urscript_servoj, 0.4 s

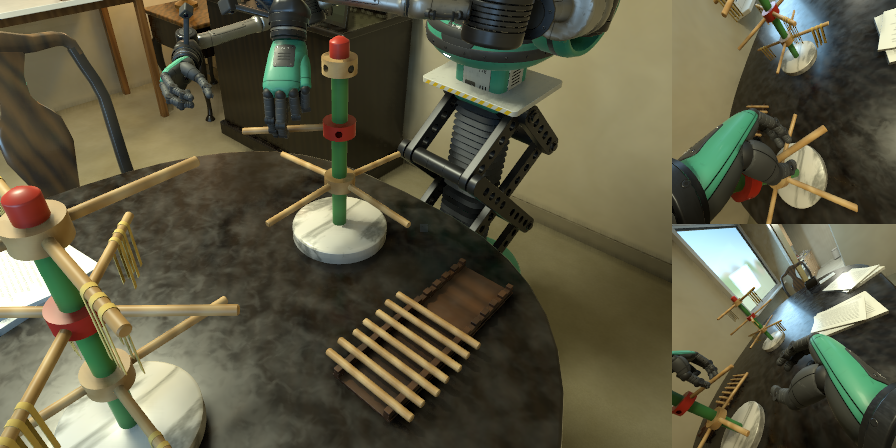R joints 63 50 -52 58 145 -57 -7, 638 -249 220, -11 96 -27, 99 11 1, 30, tips 15 24 124, 24 69 126, 6 69 125, -10 40 67, -21 39 59. L joints 105 7 -90 65 67 -101 101, 601 8 244, -10 -10 -99, -68 -72 14, 25, tips 15 -27 124, 24 -67 125, 6 -68 125, -10 -40 66, -21 -39 59. Torso joints 232. Base. Camera 1019 674 627, -50 -61 -61, -78 63 0
servoj([1.0997, 0.8783, -0.9154, 1.0122, 2.5317, -0.9954, -0.1175]) # right
rq_move(174) # right
set_thumb([0.015, 0.024, 0.124]) # right
set_index([0.024, 0.069, 0.126]) # right
set_middle([0.006, 0.069, 0.125]) # right
set_ring([-0.010, 0.040, 0.067]) # right
set_little([-0.021, 0.039, 0.059]) # right
servoj([1.8277, 0.1179, -1.5683, 1.1340, 1.1753, -1.7560, 1.7651]) # left
rq_move(188) # left
set_thumb([0.015, -0.027, 0.124]) # left
set_index([0.024, -0.067, 0.125]) # left
set_middle([0.006, -0.068, 0.125]) # left
set_ring([-0.010, -0.040, 0.066]) # left
set_little([-0.021, -0.039, 0.059]) # left
set_torso([0.232])
set_base([0.000, 0.000, 0.0000])

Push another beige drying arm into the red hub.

servoj([1.0995, 0.8788, -0.9154, 1.0131, 2.5317, -0.9952, -0.1173]) # right
rq_move(176) # right
set_middle([0.006, 0.069, 0.126]) # right
servoj([1.8533, 0.1132, -1.5498, 1.1089, 1.1828, -1.7765, 1.7344]) # left
rq_move(193) # left
set_thumb([0.015, -0.028, 0.124]) # left
set_index([0.023, -0.067, 0.125]) # left
set_middle([0.006, -0.066, 0.125]) # left
set_little([-0.021, -0.040, 0.059]) # left
set_base([0.000, 0.000, 0.0001])
